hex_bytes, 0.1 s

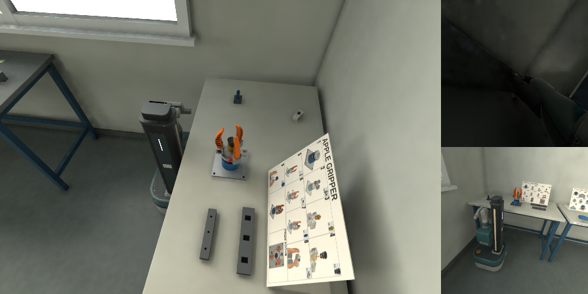R 465 1657 1142, 51 75 43, 63 -66 41, 0, tips 64 96 80, 23 81 105, 5 84 112, -13 78 106, -32 69 91. Base. Camera 1653, -1 79 61, 100 1 0

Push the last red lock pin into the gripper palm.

80480B809800800800FFF800800800800800800800800800800800800800800800800800800
